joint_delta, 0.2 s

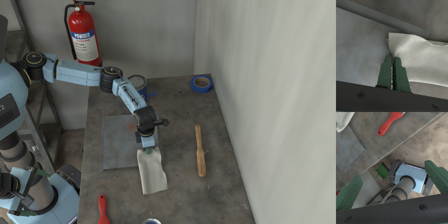R joints 94 32 -68 76 -73 94 -151, 521 -120 244, 0 46 -89, 34 -84 -43, 110. L joints 75 39 -66 66 73 -98 75, 564 326 45, 0 0 -100, 78 -62 0, 4. Torso joints 280. Camera 1180 -278 1158, -45 53 -72, 78 63 -1

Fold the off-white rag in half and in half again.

R500500500499500500499500 L534430467396478454471497
